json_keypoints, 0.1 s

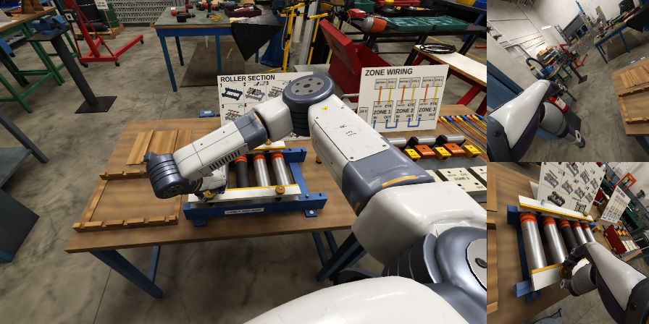R 489 -111 133, 1 1 -100, 42 -91 0, 23, tips 14 28 124, 23 66 125, 6 65 125, -10 43 56, -22 42 51. L 439 395 484, 42 0 -91, -91 0 -42, 96, tips 15 12 123, 21 -106 124, 4 -106 125, -13 -107 122, -28 -104 102. Base. Camera 119 -37 653, 62 -31 -72, -45 -89 0
{"right": {"points": [488.0, -112.0, 253.3, 480.4, -91.6, 133.3, 498.3, -130.8, 133.3], "thumb": [14.5, 27.7, 124.5], "index": [23.1, 66.0, 124.7], "middle": [6.3, 65.4, 124.9], "ring": [-10.4, 43.0, 55.7], "little": [-22.0, 41.9, 51.1]}, "left": {"points": [388.1, 395.2, 593.1, 386.4, 395.2, 459.8, 491.4, 395.0, 509.0], "thumb": [15.0, 12.0, 123.1], "index": [21.1, -105.7, 124.2], "middle": [4.0, -106.2, 125.3], "ring": [-12.6, -106.9, 121.5], "little": [-28.2, -104.4, 102.2]}, "base": [0.0, 0.0, 0.000]}

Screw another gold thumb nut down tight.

{"right": {"points": [491.4, -111.5, 253.3, 487.0, -98.1, 133.3, 495.8, -124.5, 133.3], "thumb": [18.8, 45.4, 119.5], "index": [22.1, 60.1, 123.0], "middle": [6.3, 59.7, 122.9], "ring": [-10.7, 43.4, 55.5], "little": [-21.4, 41.1, 51.4]}, "left": {"points": [390.2, 395.6, 593.2, 388.3, 395.5, 460.0, 493.5, 395.3, 509.0]}}
